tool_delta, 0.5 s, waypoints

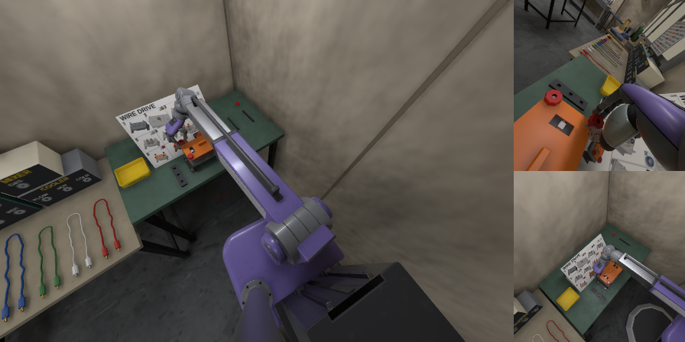R -386 680 572, 1 100 0, -81 1 -59, 21, tips 15 30 122, 24 65 123, 6 67 122, -8 29 64, -17 31 56. Base. Camera 826, 0 86 50, 100 0 0

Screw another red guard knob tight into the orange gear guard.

R501501512499500499485t502516494i498490497m500491497r500500499l500500501 B500500500
